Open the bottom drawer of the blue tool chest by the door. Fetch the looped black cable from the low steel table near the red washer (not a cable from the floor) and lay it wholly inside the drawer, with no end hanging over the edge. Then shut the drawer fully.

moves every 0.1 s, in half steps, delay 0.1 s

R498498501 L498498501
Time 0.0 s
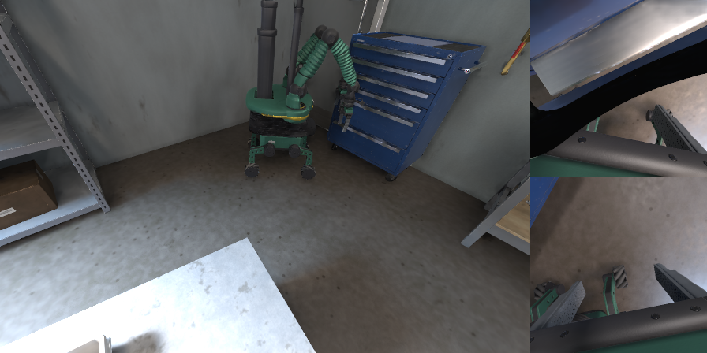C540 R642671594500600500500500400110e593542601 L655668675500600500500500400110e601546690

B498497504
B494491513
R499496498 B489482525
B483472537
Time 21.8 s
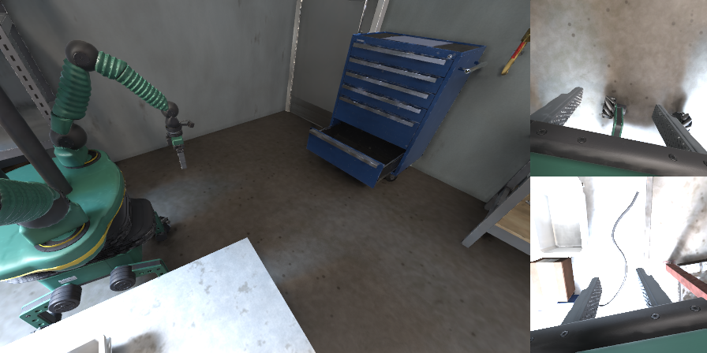C540 R397625223499600499566500425055e394559301 L404668476500600500542500409110e353545452

hold
hold
hold
R496538491500500500486
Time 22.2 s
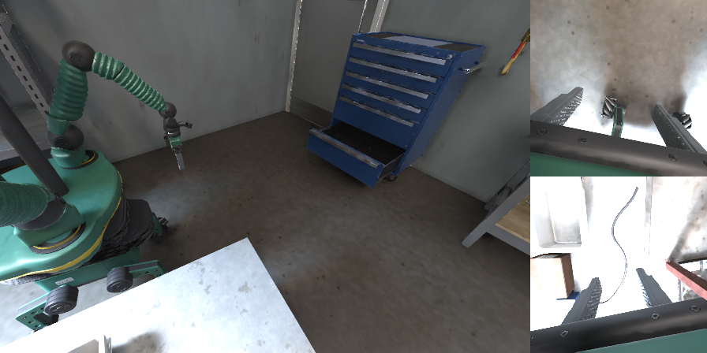C540 R396625222499600499566500425055e393559301 L403668476500600500542500409110e353545452

R492580482
R492600477
R490598478499502498500
R491598480499502498500
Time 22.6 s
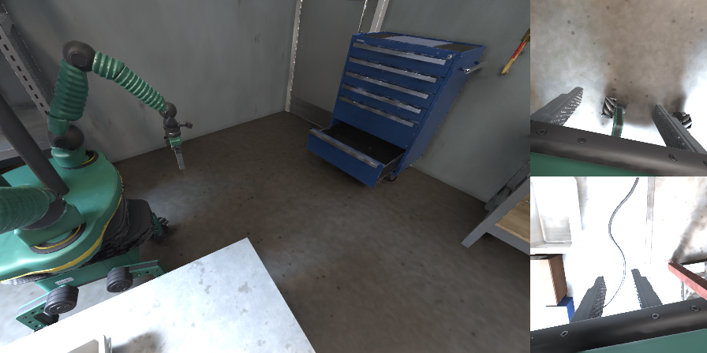C540 R395639219499600500566501425041e395564297 L403668476500600500542500409110e353545452

R495598483
R497598488e507538475
R498594495
R497574499
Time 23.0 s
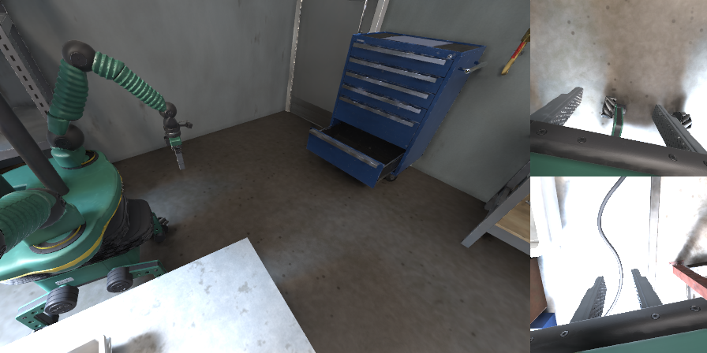C540 R394664215500600500566501424041e398575290 L403668476500600500542500409110e353545452

R498550501
R498524501
hold
hold
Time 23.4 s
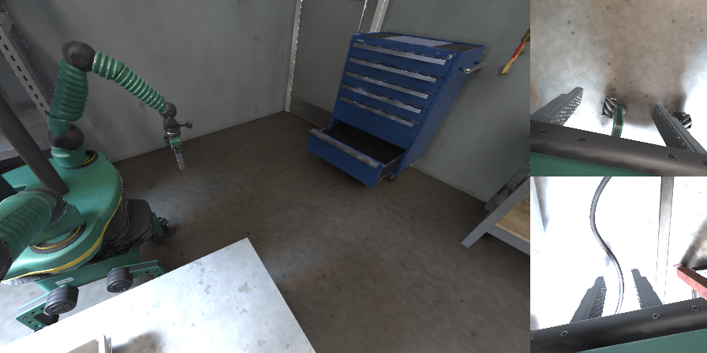C540 R394673215500600500565500424041e399578289 L403668476500600500542500409110e353545452

hold
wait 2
R497496499
hold
hold
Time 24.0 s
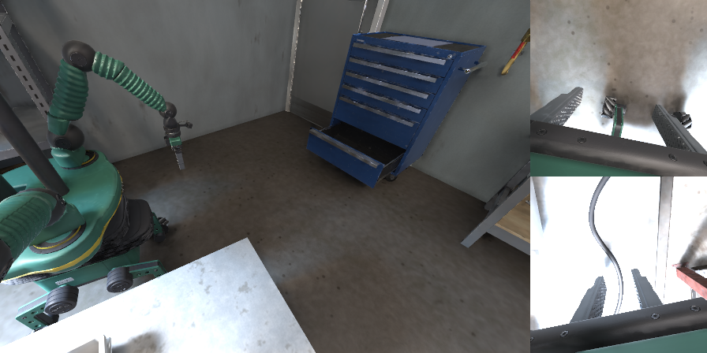C540 R394673215500600500565500424041e398578289 L403668476500600500542500409110e353545452

hold
R500500500
R500504500
R498506501
R498508501
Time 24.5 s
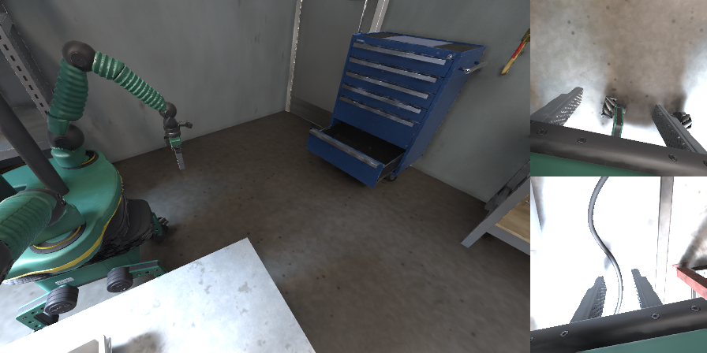C540 R394674215500600500565500424041e399578288 L403668476500600500542500409110e353545452

R499508503
R500508500
R500508500
R498508501
